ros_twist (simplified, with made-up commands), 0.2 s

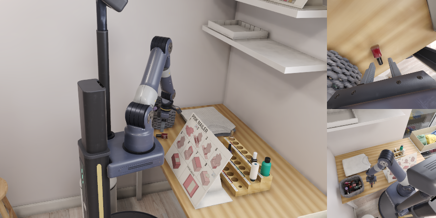R 316 252 72, -13 0 -99, -46 -89 6, 39. Base. Camera -482 -1271 1034, 42 80 -44, 89 -45 4

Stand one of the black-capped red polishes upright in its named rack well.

twist: {linear: {x: -0.014, y: -0.006, z: -0.006}, angular: {x: -0.23, y: -0.32, z: 0.00}}
gripper: {position: 0.039}
cmd_vel: {linear: {x: 0.000, y: 0.000}, angular: {z: 0.00}}
